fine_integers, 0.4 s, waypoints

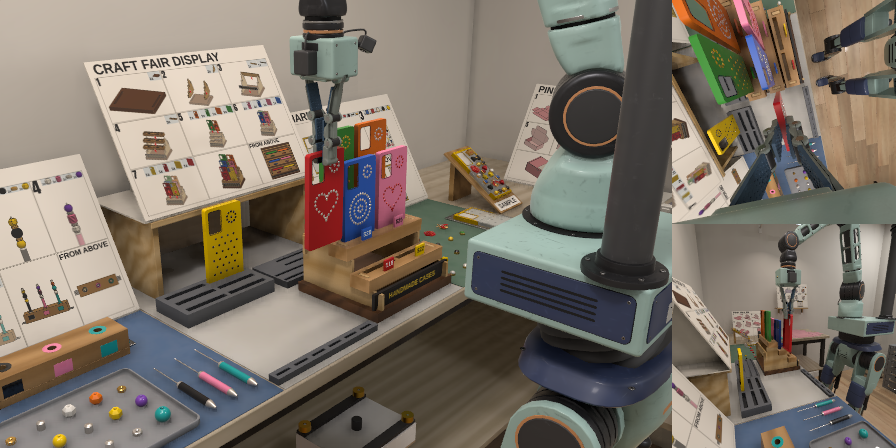R 444 54 299, -1 0 -100, -100 0 1, 8. Base. Camera -320 854 575, 64 -69 -34, -73 -68 0
44423,5391,29864,22168,-22144,-39,838,0,0,0

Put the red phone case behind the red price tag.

40696,-1654,28575,22035,-22001,-246,0,-4,-15,0
